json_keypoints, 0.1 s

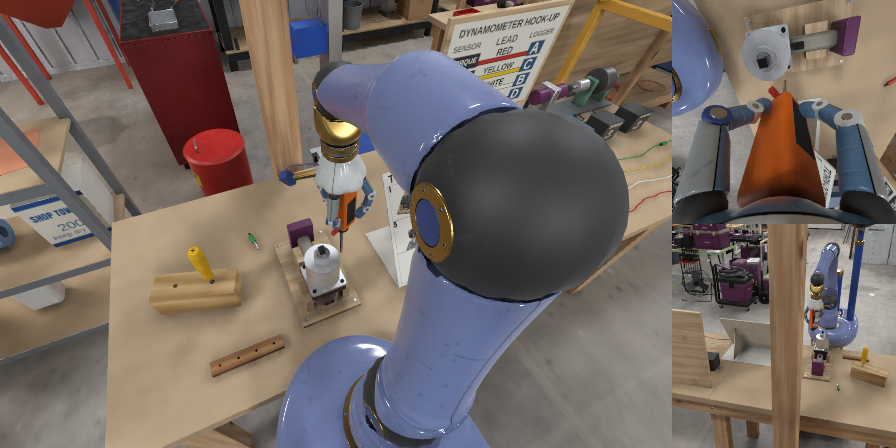R 389 -50 267, -1 -1 -100, 78 -63 0, 41, tips 0 -24 145, 18 17 145, -33 13 145. Base. Camera 12 120 732, 59 -25 -77, -39 -92 0
{"arm": {"points": [390.0, -48.9, 386.6, 365.4, -31.2, 266.6, 412.6, -69.2, 266.6], "thumb": [0.0, -23.9, 145.5], "index": [18.2, 17.2, 145.2], "middle": [-33.2, 13.5, 145.5]}, "base": [0.0, 0.0, 0.000]}

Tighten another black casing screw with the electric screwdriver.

{"arm": {"points": [402.4, -31.3, 386.4, 388.9, -14.2, 266.2, 415.1, -51.5, 266.6], "thumb": [-2.0, -0.9, 133.5], "index": [-14.0, 0.4, 124.2], "middle": [15.6, -4.7, 113.5]}}
